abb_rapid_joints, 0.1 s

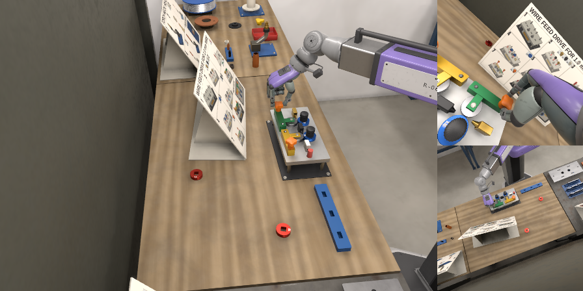R joints 59 86 85 31 -65 -60, 449 -486 120, 0 0 -100, 99 -13 0, 11, tips 14 24 122, 15 66 123, 7 35 80, -8 31 74, -17 32 64. Torso joints 708. Base. Camera 822 462 834, -12 -74 -67, -98 21 -5
MoveAbsJ [59.4,86.3,84.7,31.3,-64.9,-60.1], vmax, fine, tool0;
g_MoveTo 11.3;
Set_thumb [13.5,24.1,122.4];
Set_index [15.2,65.9,122.7];
Set_middle [6.7,35.0,80.1];
Set_ring [-8.4,30.8,74.2];
Set_little [-17.5,31.9,64.1];
Set_torso [707.8];
Set_base [0.0,0.0,0.0];

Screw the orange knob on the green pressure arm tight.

MoveAbsJ [59.3,86.3,84.4,31.2,-64.9,-59.9], vmax, fine, tool0;
g_MoveTo 17.4;
Set_thumb [13.5,20.1,121.4];
Set_index [17.2,70.9,122.7];
Set_middle [6.7,34.9,80.1];
Set_ring [-8.4,30.9,74.2];
Set_little [-17.4,31.9,64.3];
Set_base [0.0,-0.2,0.0];
